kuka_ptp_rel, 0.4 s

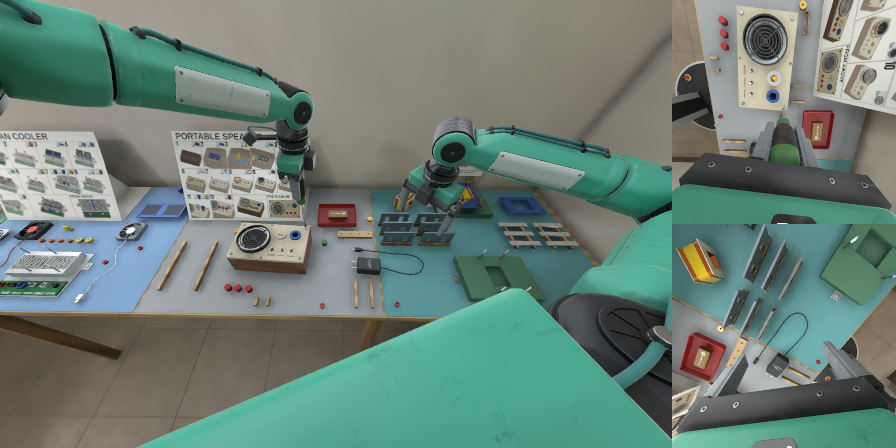R joints 76 79 -73 129 90 -94 -60, 424 -374 185, 0 0 -100, -94 -34 0, 110. L joints 122 -5 -125 80 130 -67 126, 583 -92 229, 2 4 -100, 87 -49 -1, 29. Torso joints 624. Base. Head -20 49. Camera 128 -30 610, 62 -23 -75, -34 -94 0

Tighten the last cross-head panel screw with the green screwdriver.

R: PTP_REL {A1 -0.04, A2 0.03, A3 -0.04, A4 0.01, A5 -0.05, A6 0.07, A7 -0.02}
L: PTP_REL {A1 -1.50, A2 0.21, A3 0.56, A4 0.17, A5 -1.86, A6 0.20, A7 1.02}
L: GRIP(0.0)
